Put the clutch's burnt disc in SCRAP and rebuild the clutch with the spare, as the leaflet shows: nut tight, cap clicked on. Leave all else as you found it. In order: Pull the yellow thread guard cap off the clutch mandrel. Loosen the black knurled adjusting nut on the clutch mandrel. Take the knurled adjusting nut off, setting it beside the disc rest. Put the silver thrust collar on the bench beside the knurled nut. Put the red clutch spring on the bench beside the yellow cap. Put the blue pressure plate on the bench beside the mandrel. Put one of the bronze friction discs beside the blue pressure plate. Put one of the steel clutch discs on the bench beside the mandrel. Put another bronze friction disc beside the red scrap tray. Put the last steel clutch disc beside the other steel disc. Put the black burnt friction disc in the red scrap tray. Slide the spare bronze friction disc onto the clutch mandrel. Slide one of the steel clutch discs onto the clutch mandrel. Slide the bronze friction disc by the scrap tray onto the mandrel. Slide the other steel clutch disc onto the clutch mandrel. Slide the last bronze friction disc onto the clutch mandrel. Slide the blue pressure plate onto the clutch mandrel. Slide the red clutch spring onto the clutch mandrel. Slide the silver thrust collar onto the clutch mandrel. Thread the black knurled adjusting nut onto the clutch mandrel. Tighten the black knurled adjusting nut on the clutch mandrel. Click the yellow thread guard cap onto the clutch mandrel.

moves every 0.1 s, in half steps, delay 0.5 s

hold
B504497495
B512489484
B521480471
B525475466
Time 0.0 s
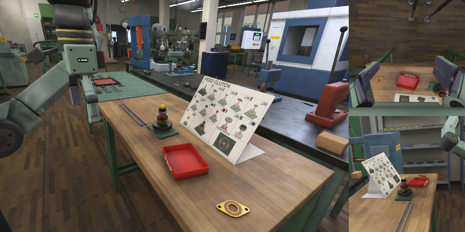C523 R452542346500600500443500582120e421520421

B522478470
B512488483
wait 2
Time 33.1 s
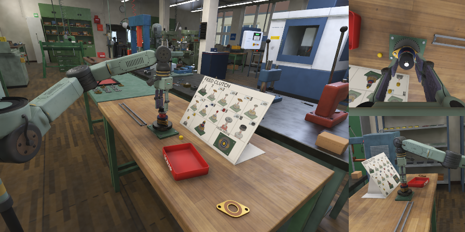C523 R489578457500600500437500577042e405543439

R499498502500402500500
R499498502500388500500e494476494
R498498501500388500500
R498498501501386502490
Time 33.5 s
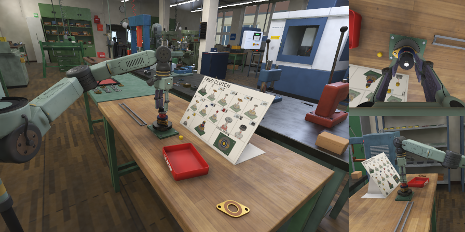C523 R489578457500600500431500572038e405543439

R498498501501386502500
R498498501500386500500
R498498501500384500500
R498498501501384502500
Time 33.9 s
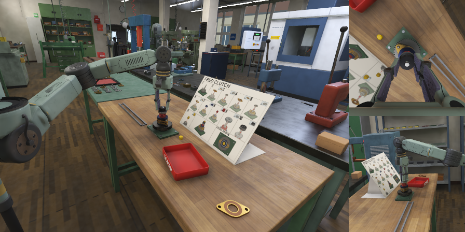C523 R490578457500600500401500512034e404540438

R498498501500386500500
R498498501500388500500
R498498501498388501500
R498498501498386501500e501494498
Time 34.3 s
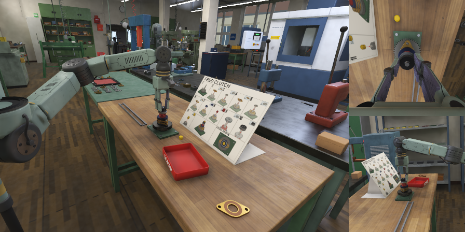C523 R490578457501600500424500436034e403536437

R498498501498386501500
R498498501498384501500e502498499
R498498501500388500500e501508504
R500498500500384500500
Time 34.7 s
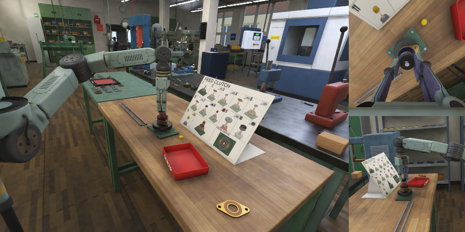C523 R490578457500600500496500400034e403532435

R500498500500384500500e501494498
R500498500500386500500e501502502
R500498500500386500500
R500498500500386500500e500500500
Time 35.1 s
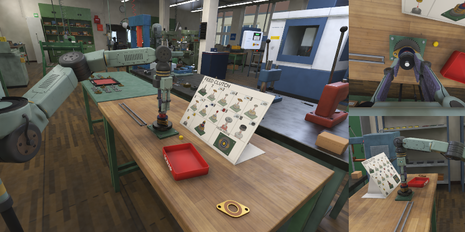C523 R489578457500600500570500429034e403530435

R501498502500388500500e500504500
R501498502500386500500
R501498502500386500500
R501498502500384500500
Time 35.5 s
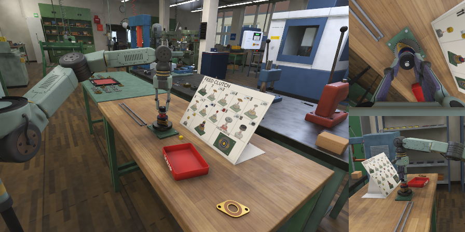C523 R489578457500600500600500494034e403531435

R499496502500392500500
R499498502500434500500
R499498502500474500500
hold
